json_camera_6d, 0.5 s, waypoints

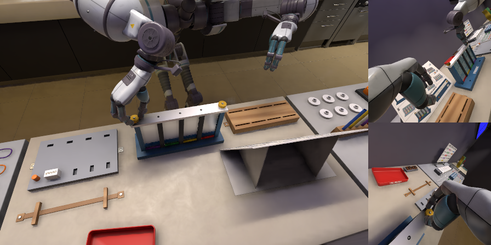R -165 -19 619, -4 65 76, -82 42 -40, 21, tips 21 37 153, 31 77 154, 6 78 155. L 341 -232 746, -19 89 42, 33 -35 88, 31, tips 21 -32 153, 30 -83 155, 6 -84 155. Camera 669, 2 -63 -78
{"right": {"position": [-0.165, -0.019, 0.619], "rotation": [0.576, 0.639, -0.510, -0.816, 0.416, -0.400], "gripper": 0.021, "thumb": [0.021, 0.037, 0.153], "index": [0.031, 0.077, 0.154], "middle": [0.006, 0.078, 0.155]}, "left": {"position": [0.341, -0.232, 0.746], "rotation": [-0.927, -0.301, 0.225, 0.327, -0.351, 0.877], "gripper": 0.031, "thumb": [0.021, -0.032, 0.153], "index": [0.030, -0.083, 0.155], "middle": [0.006, -0.084, 0.155]}}

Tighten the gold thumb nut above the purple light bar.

{"right": {"position": [-0.166, -0.019, 0.619], "rotation": [0.382, 0.722, -0.577, -0.923, 0.267, -0.276], "gripper": 0.005, "thumb": [0.025, 0.051, 0.150], "index": [0.030, 0.069, 0.152], "middle": [0.007, 0.070, 0.151]}, "left": {"position": [0.341, -0.233, 0.747], "rotation": [-0.927, -0.301, 0.225, 0.327, -0.351, 0.878], "gripper": 0.031, "thumb": [0.021, -0.032, 0.153], "index": [0.030, -0.083, 0.155], "middle": [0.006, -0.083, 0.155]}}
